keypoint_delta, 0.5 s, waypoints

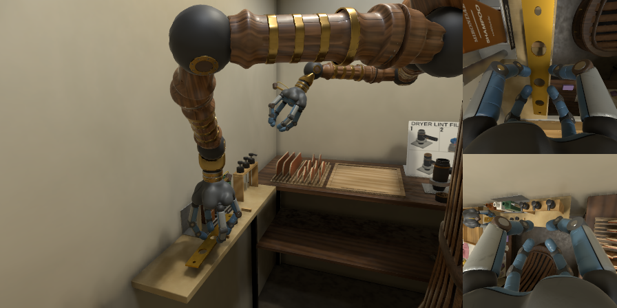R 190 252 1377, -59 79 -20, 75 62 25, 42, tips 0 -31 178, 31 0 179, 0 31 179, -31 0 179. L -68 497 890, -1 100 4, 93 0 36, 53, tips 0 37 178, 36 -3 177, 3 -35 177, -35 1 177. Base. Camera 552, -1 27 96, 100 4 0

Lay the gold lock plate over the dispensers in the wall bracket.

R501500500496497498503502501t500501500i500500500m500501500r500500500 L572451525481501492508498502t500489496i491511496m491509496r509494497 B500500500
